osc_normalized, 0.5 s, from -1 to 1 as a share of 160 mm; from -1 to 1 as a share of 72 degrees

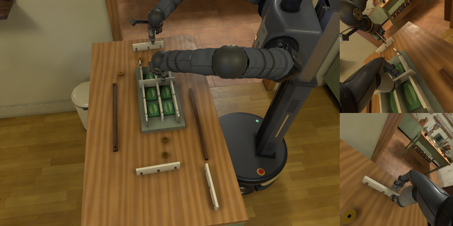R 612 -118 54, 0 0 -100, 27 -96 0, 16, tips 15 32 124, 23 62 125, 6 63 125, -10 43 57, -22 41 51. L 515 163 70, 0 0 -100, -28 96 0, 3, tips 15 -37 124, 23 -55 125, 6 -55 125, -10 -40 61, -21 -40 55. Base. Camera 365 1006 930, 9 -61 -79, -99 -14 0

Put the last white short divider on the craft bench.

[0.001, -0.004, 0.127, 0.000, 0.000, 0.000, 0.49, 0.000, 0.000, 0.000, 0.000, 0.006, 0.000, 0.000, 0.000, 0.000, 0.001, -0.002, 0.041, 0.004, -0.008, 0.032, 0.000, 0.002, 0.114, 0.000, 0.000, 0.000, 1.00, 0.000, 0.000, 0.000, 0.000, 0.000, 0.000, 0.000, 0.000, 0.000, 0.001, -0.002, -0.015, -0.007, -0.005, -0.020, 0.000, 0.000, 0.000]
